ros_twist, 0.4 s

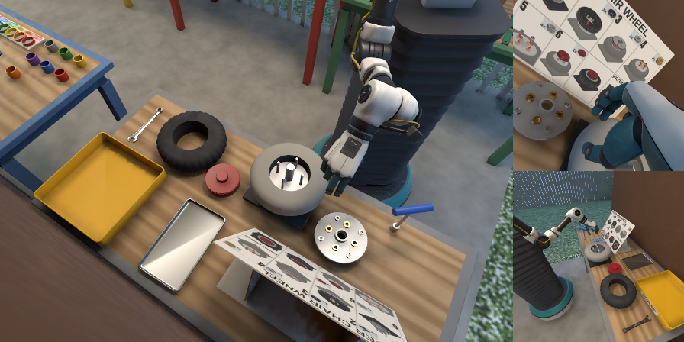R 530 -333 180, 5 -7 -100, 85 -53 8, 39, tips 15 20 124, 24 74 125, 6 74 126, -10 40 66, -21 39 59. Base. Camera 921 -519 887, -51 -3 -86, -3 100 -1

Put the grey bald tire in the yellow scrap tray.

twist: {linear: {x: -0.141, y: -0.052, z: -0.003}, angular: {x: -0.07, y: -0.12, z: -1.20}}
gripper: {position: 0.039}
thumb: {thumb_x: 0.000, thumb_y: 0.000, thumb_z: 0.000}
index: {index_x: 0.000, index_y: 0.000, index_z: 0.000}
middle: {middle_x: 0.000, middle_y: 0.000, middle_z: 0.000}
ring: {ring_x: 0.000, ring_y: 0.000, ring_z: 0.000}
little: {little_x: 0.000, little_y: 0.000, little_z: 0.000}
cmd_vel: {linear: {x: 0.000, y: 0.000}, angular: {z: 0.000}}
